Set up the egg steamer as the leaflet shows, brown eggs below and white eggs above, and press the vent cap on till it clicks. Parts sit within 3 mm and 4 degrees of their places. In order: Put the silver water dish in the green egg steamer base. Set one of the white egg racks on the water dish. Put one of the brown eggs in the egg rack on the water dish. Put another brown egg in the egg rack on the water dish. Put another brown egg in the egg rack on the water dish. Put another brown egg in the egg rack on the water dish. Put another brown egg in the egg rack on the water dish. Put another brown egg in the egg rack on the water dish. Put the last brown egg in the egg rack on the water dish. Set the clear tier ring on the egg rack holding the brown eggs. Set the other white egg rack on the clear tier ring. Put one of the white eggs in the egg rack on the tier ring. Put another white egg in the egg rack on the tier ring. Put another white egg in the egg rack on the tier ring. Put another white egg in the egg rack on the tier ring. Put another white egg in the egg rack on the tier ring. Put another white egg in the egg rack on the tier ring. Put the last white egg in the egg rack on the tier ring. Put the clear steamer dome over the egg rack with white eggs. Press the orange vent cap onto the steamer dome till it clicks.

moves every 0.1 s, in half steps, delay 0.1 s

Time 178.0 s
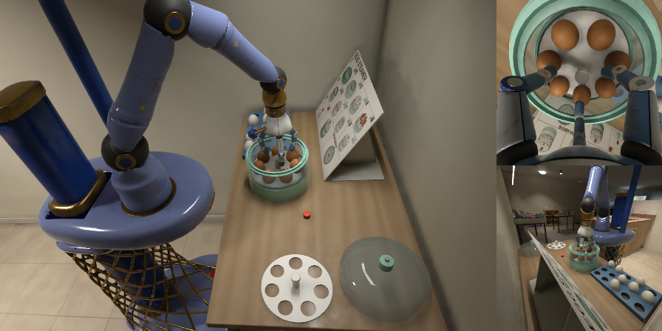C542 R505662443499600493494507600078t500454647i539523646m458525647e455543417

R500486500m500499500
R500486500m503498499
R500492500m503497499
R500496500m503498499
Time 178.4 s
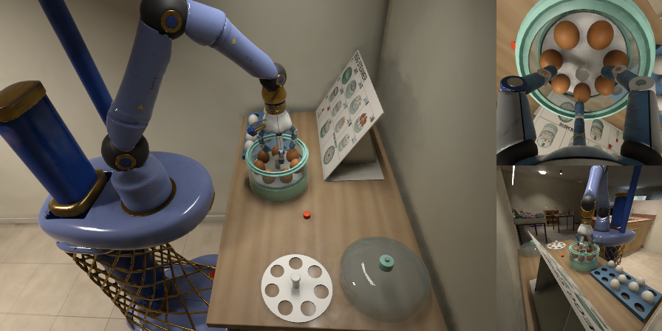C542 R505660443499600493494507600077t500454647i539523646m458525647e454542417

hold
hold
hold
R494500501t500494500i506503500m495502500
R489500501t500489500i510506500m490505500
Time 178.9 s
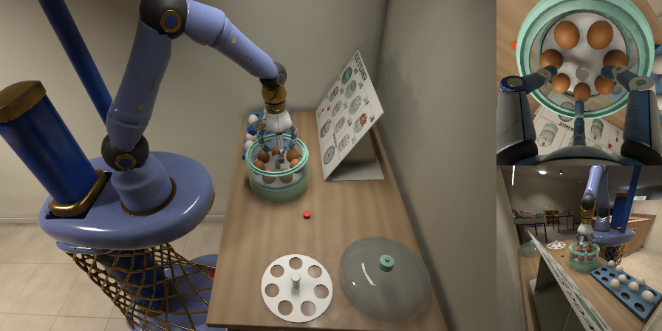C542 R505660443499600493494507600076t500454647i539523646m460523646e454542417

R489500501t500484500i515508500m486508500
R491500500t500483500i516509500m484509500
R496502500t500487500i515508500m486509500
R498504501t500490500
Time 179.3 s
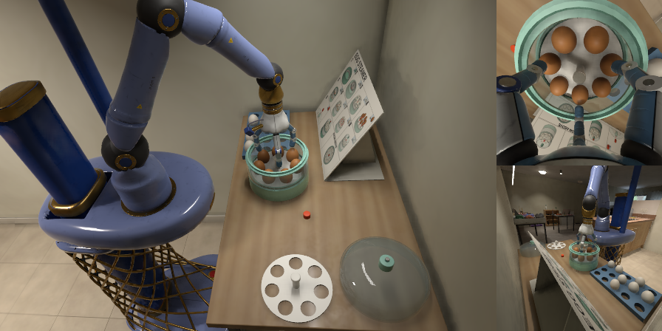C542 R503660443499600493494507600112t500436647i555532647m445532647e453541417

R500506500t500494500i505503500m495503500
R499506498
R499506498
hold
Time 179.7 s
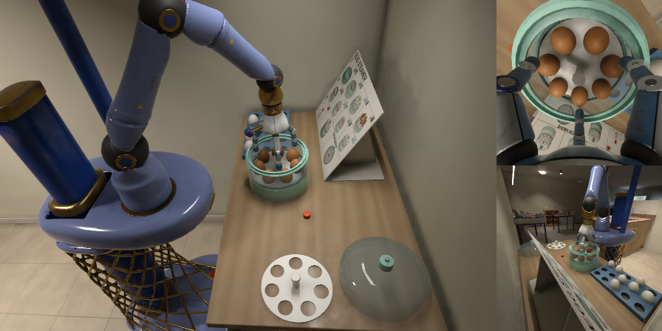C542 R503661443499600493494507600128t500428647i562536646m438536647e453542417

R500502500
hold
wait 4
R500502500
hold
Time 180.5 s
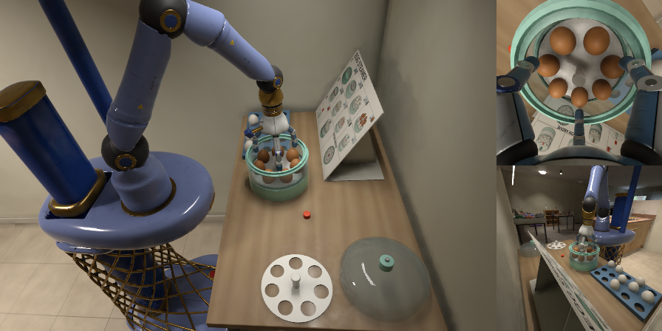C542 R503662443499600493494507600128t500428647i563536646m437536647e454542417

R500502500
hold
R499502498
hold
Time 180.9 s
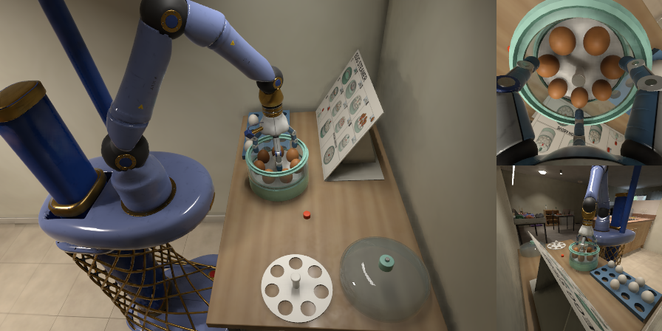C542 R503662443499600493494507600128t500428647i563536646m437536647e454542417

hold
R500500500
hold
R500502500
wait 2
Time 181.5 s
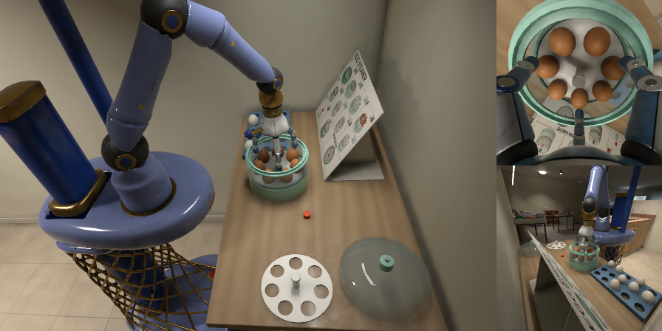C542 R503663443499600493494507600128t500428647i563536646m437536647e454542418

R498500501
R500502500
hold
hold
hold
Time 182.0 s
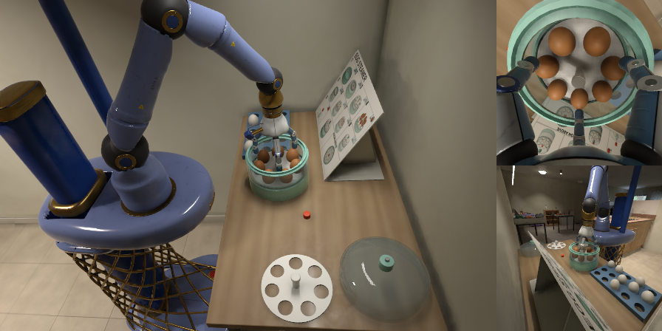C542 R503663443499600493494507600128t500428647i563536646m437536647e455542418

Rm501500500
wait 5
R497500499
hold
R499498498
R499498498
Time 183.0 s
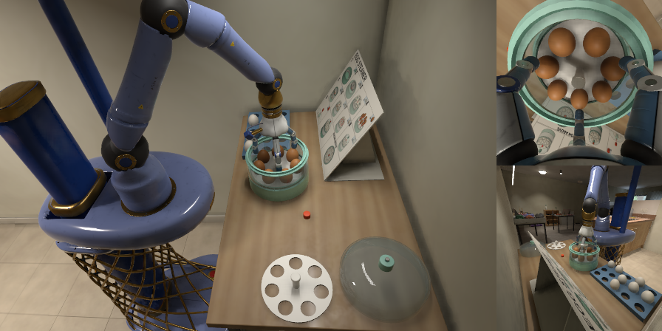C542 R502663443499600493494507600128t500428647i563536646m438536647e454542417

R497500499
R497500499
R499500498
hold
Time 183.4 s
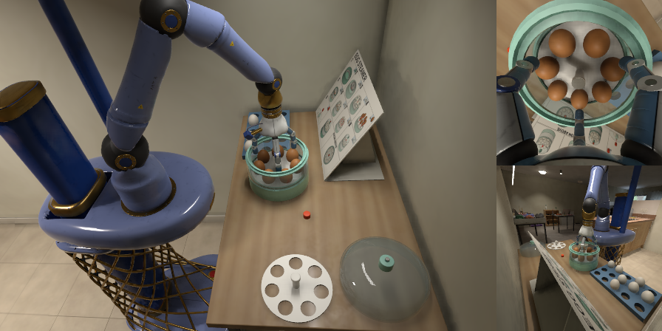C542 R502663442499600493494507600128t500428647i562536646m438536647e454542417

hold
Rm500499500
hold
hold
R500498500
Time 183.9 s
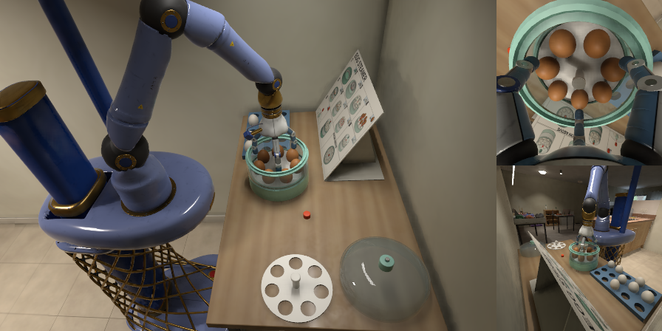C542 R502663442499600493494507600128t500428647i562536646m437536646e454542417

R501494502
R503490501
R503486501
R502478499
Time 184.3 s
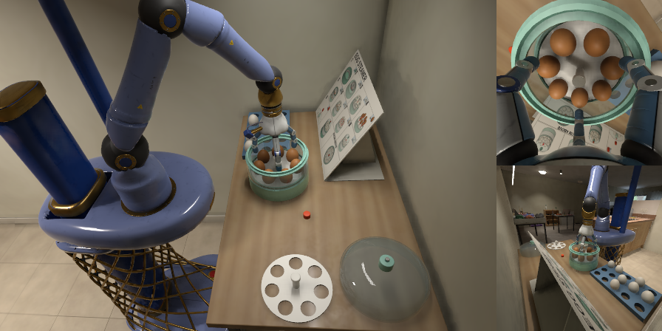C542 R502661443499600493494507600128t500428647i563536646m437536647e454542417

R502472499
R500470500
R500472500
R501478502
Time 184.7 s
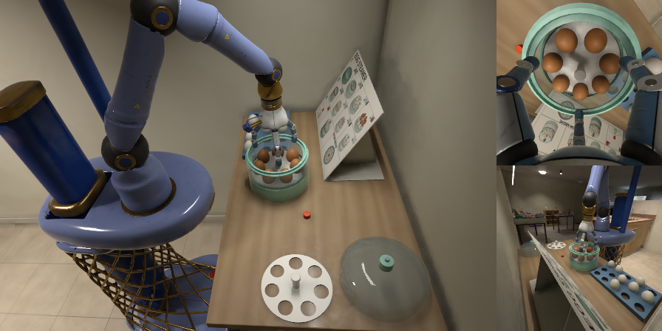C542 R503655443499600493494507600128t500428647i563536646m437536647e450539415

R500486500
R500492500
hold
hold
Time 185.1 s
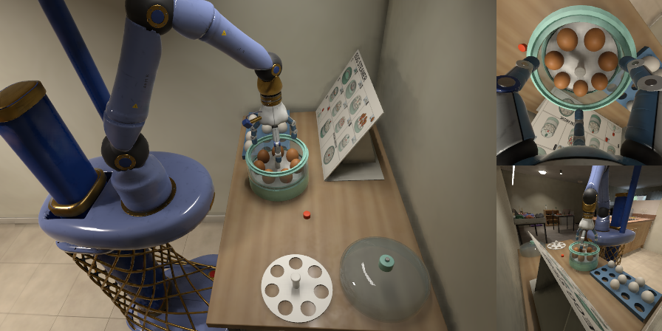C542 R503653443499600493494507600128t500428647i563536646m437536647e449539415

hold
R500498491t500506500i495497500m505497500
R500496482t500511500i490494500m510495500
R501494466503500501500t500511500i489494500m511494500
R502492453504500500500t500508500i489494500m511494500
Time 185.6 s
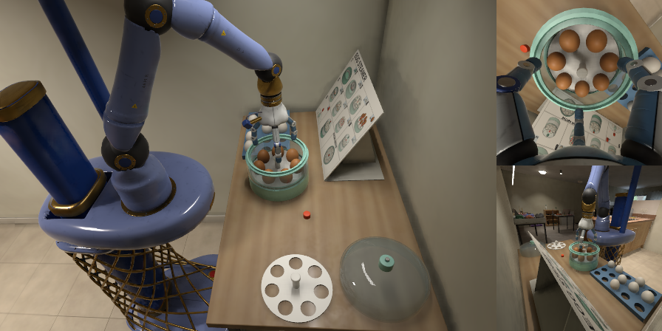C542 R503652441499600493494507600118t500433647i558533647m442533647e448538414

R503490437504500500500t500505500i489494500m511494500
R503488423504500500500t500504500i489494500m511494500
R505490418504500500500t500505500i489494500m511494500
R506492415504500500500t500507500i489494500m511494500
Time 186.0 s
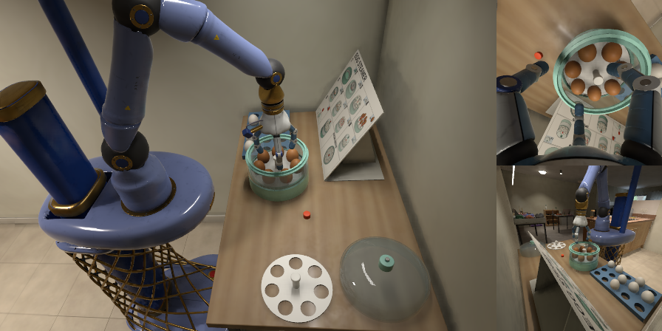C542 R503650427499600497494503600092t500442647i545526646m455526646e445536408

R508496414504500500500t500509500i490494500m510494500
R506502411t500509500i490494500m510494500
R503508410t500510500i490494500m510494500
R503512410t500512500i496497500m504497500
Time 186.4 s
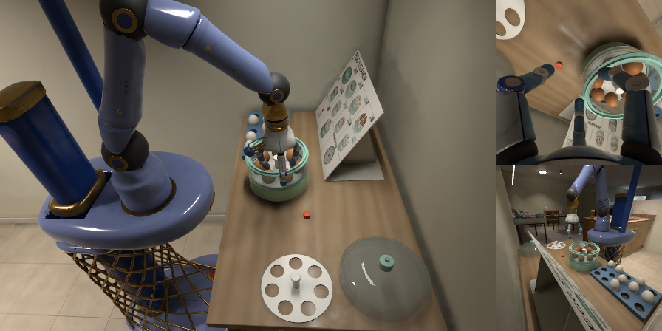C542 R505650406499600501494499600065t500452647i532519647m468519647e443535399

R501516411t500512500i496497500m504497500
R499518410t500512500i498499500m502499500
R501518409t500504499i491495498m509495498
R505518409t500502500i499500500m501500500
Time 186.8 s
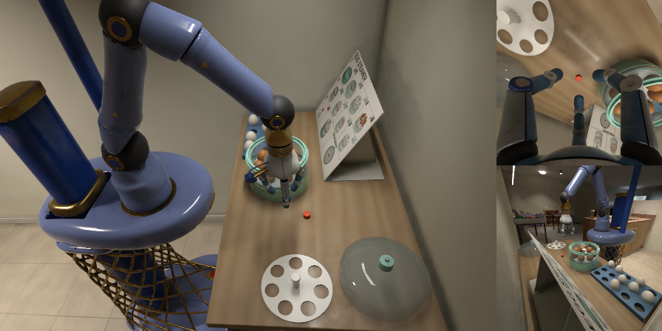C542 R505653388499600501494499600049t500465647i527515647m473515647e445536393

R508520410t500503499i497499499m503499499
R508520410t500510498i492496497m508496497
R506520411t500501500i501501500m499501500
R502518412t500499501i504502501m496502501
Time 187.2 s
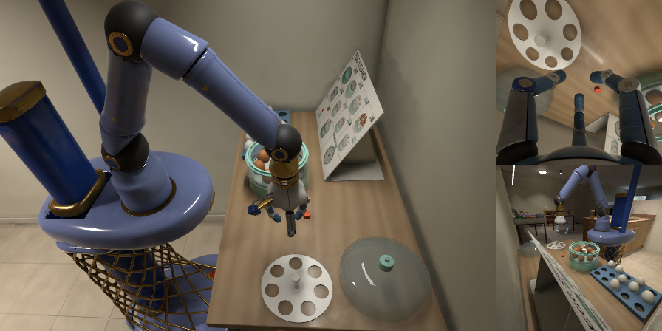C542 R506658365499600501494499600034t500472645i521512645m479512645e450541382

R500518422t500497501
R501522433
R502528453
R501532471
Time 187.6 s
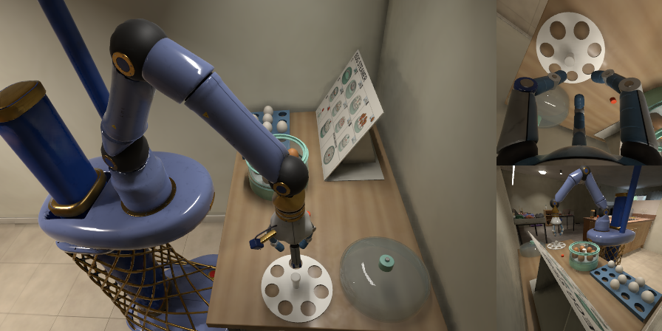C542 R507662351499600501494499600044t500470646i526515646m474515646e453544376

R501536484
R501536493
R499528498e517512498
R500518500
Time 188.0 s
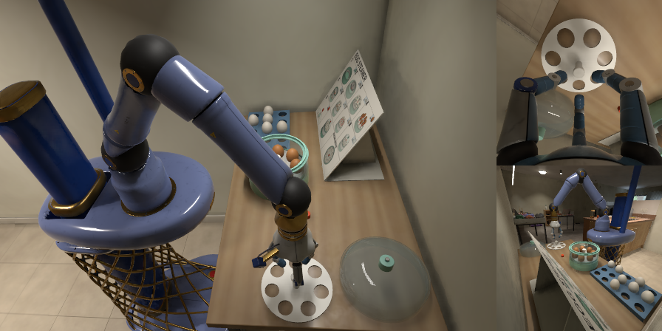C542 R507671346499600500494500600044t500470646i526515646m474515646e458549371

R500508500
hold
hold
hold
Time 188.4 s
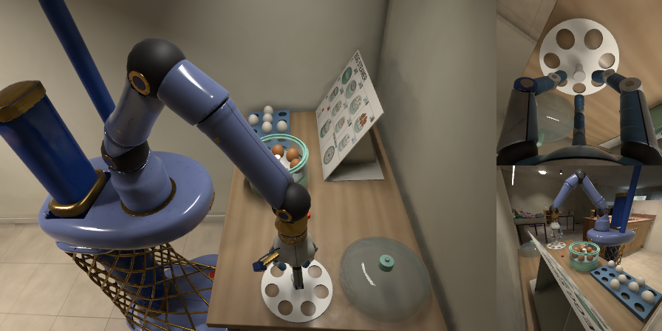C542 R507672346499600500494500600044t500470646i526515646m474515646e458550371

hold
R500508500
R501516502
R500522500
R500528500
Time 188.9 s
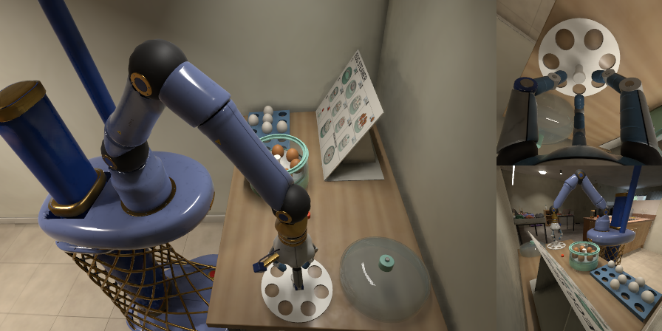C542 R507674346499600500494500600044t500470646i526515646m474515646e459551371

R500532500
R500532500
R500526500
R500518500
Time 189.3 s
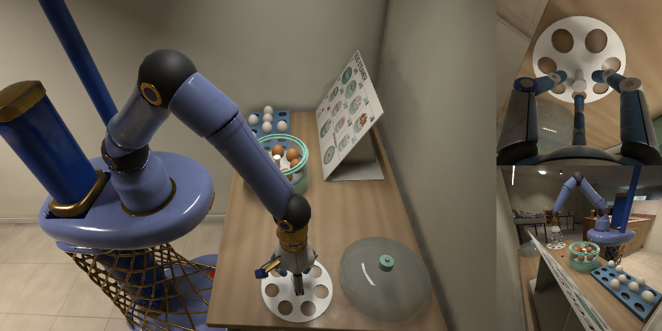C542 R507682346499600500494500600044t500470646i526515646m474515646e463555369

R500508500
hold
R498500501
hold
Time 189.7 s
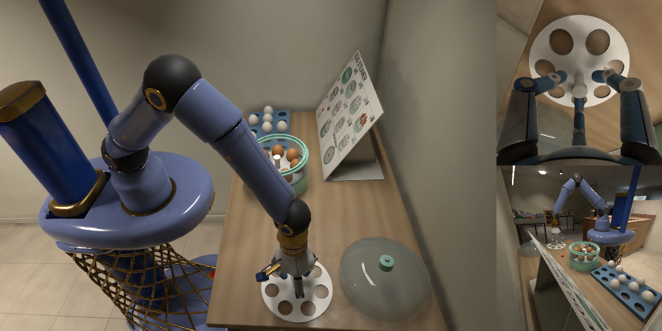C542 R507683346499600500494500600044t500470646i526515646m474515646e463556368

Rt500502500i498499500m502499500
Rt500504500i497498500m504498500
Rt500504500i496498500
Rt500504500i497498500m504498500
Rt500504500i496498500m504498500
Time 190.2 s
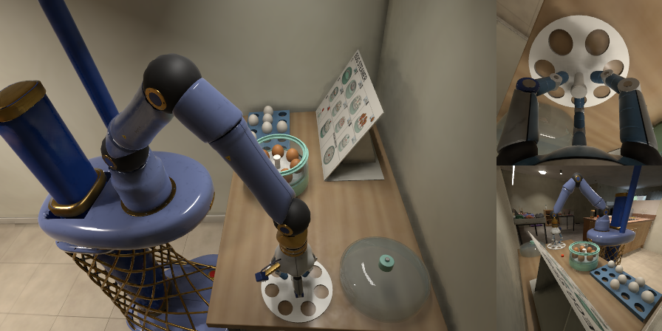C542 R507683346499600500494500600037t500474646i523514646m477514646e463556369

Rt500504500i497498500m503498500
Rt500504500i496498500m503498500
Rt500504500i496498500m503498500
Rt500504500i496498500m503498500
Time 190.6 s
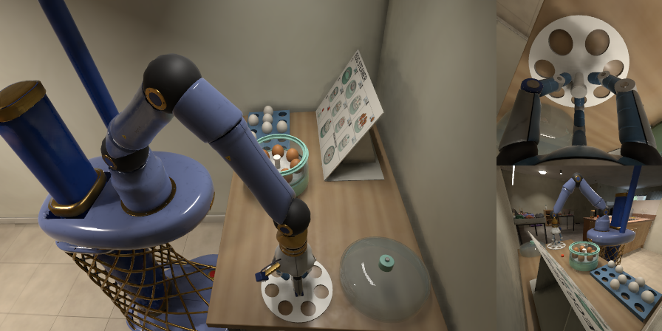C542 R507683346499600500494500600029t500478646i520512646m480512646e463556369

Rt500504500i496498500m504498500
Rt500504500i496498500m504498500
Rt500504500i496498500m504498500
Rt500504500i496498500m504498500
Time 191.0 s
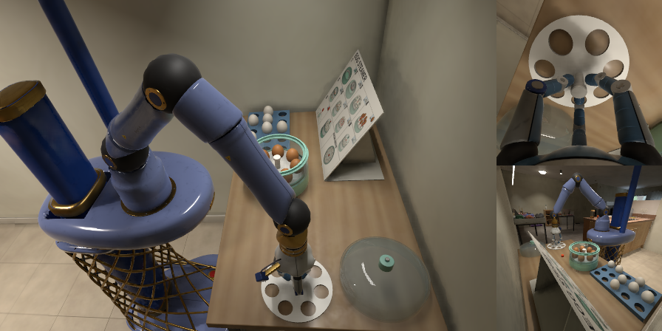C542 R507683346499600500494500600019t500483646i515509646m485509646e463556369

Rt500504500i496497500m504498500
Rt500499500i496497500m499500500
Rt500505497i494496496m507496496
Rt500511494i486492491m514491491
